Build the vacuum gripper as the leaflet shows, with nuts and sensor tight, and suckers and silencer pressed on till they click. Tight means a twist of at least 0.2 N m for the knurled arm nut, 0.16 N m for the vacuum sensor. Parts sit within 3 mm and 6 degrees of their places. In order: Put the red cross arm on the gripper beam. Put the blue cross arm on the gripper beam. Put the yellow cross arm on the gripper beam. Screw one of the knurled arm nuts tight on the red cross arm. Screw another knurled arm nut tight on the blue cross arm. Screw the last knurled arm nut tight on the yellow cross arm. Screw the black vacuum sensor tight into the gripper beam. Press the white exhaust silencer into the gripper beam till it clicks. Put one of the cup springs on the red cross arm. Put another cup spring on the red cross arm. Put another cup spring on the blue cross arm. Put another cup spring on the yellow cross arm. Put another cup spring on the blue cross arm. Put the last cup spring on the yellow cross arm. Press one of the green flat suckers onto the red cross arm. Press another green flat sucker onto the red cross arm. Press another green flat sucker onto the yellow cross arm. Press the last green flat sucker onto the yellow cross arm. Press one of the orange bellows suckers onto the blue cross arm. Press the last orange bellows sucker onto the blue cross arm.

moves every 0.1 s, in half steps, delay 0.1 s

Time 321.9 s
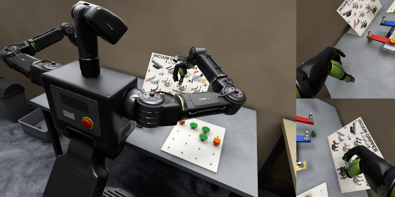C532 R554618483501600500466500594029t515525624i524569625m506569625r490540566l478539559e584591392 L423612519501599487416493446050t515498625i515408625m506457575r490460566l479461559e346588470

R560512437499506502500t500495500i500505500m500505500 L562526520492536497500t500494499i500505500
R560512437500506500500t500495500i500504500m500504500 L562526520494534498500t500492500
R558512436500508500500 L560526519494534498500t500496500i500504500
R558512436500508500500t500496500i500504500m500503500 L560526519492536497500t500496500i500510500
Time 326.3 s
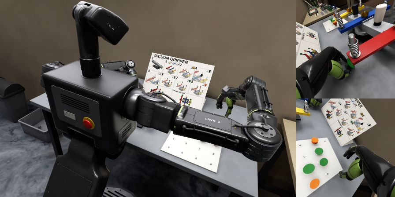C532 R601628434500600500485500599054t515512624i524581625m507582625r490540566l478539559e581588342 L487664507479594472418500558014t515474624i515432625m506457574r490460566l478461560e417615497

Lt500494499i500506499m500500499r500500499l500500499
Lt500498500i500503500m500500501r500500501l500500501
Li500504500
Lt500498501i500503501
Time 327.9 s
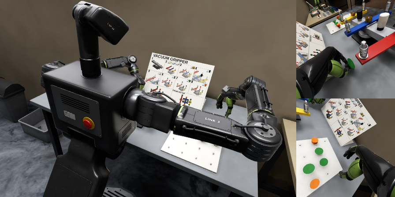C532 R601628435500600500485500599054t515512624i524581625m507582625r490540566l478539559e581588342 L490654513481593470417501556003t515467624i516441625m506456567r490460560l479460555e424608498

L484442523477476498500
L478442521475474497500m500500497r500499498l500499498
L477442515475474497500
L477442511474474498500e472488505
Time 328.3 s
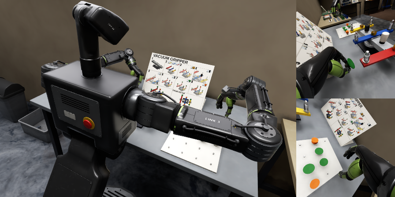C532 R601628435500600500485500599054t515512624i524581625m507582625r490540566l478539559e581588342 L487641518489587452409511540004t515467624i516441625m507456564r490459557l478459552e421606499

L478446506474474498500m500499499r499499499l500499499e465492504
L480456503474474498500
L482464497475472497500
L482468494475472497500r500498499
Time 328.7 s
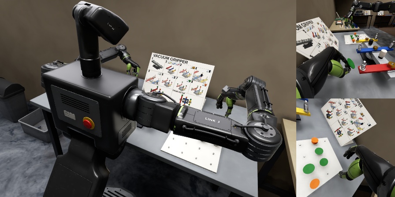C532 R601628434500600500485500599054t515512624i524581625m507582625r490540566l478539559e581588342 L484630519501576435403517519004t515467624i516441625m507455563r490458556l478458551e412606500

L481468492474474499500
L483468490474474499500
L482470487475474497500
L482476484474474496500
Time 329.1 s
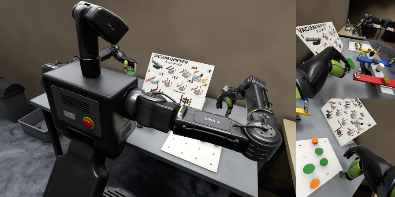C532 R601628434500600500485500599054t515512624i524581625m507582625r490540566l478539559e581588342 L481623517516563424402520495004t515467624i516441625m507455563r490457555l478458551e400610498

L483480486474472496500
L483486486475472497500
L486490485475474497500e442514478
L487494483475474497500e443512476
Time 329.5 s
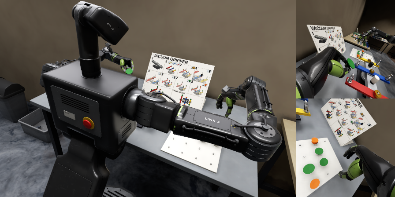C532 R601628435500600500485500599054t515512624i524581625m507582625r490540566l478539559e581588342 L479619513534547419406519472004t515467624i516441625m507455563r490457555l478458551e386615493

L487498483474474498500e444510475
L487502483472474497500
L490504483475474497500
L490504480475474497500
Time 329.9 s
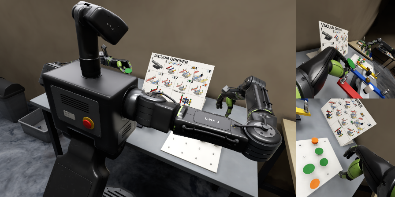C532 R601628434500600500485500599054t515512624i524581625m507582625r490540566l478539559e581588342 L477619510551531419414513451004t515467624i516441625m507455563r490457555l478458551e375617487

L490506480475472497500
L491508481475472497500e457514464
L492508484477478498500e467518467
L492510487482482497500e475516472
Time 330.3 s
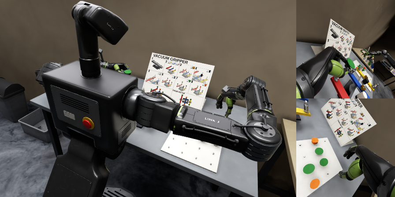C532 R601628434500600500485500599054t515512624i524581625m507582625r490540566l478539559e581588342 L476620506567515427426503433004t515467624i516441625m507455563r490457555l478458551e365620480

L494516491490488497500e485516479
L497524493e496522485
L498522496e504520491
L497512498
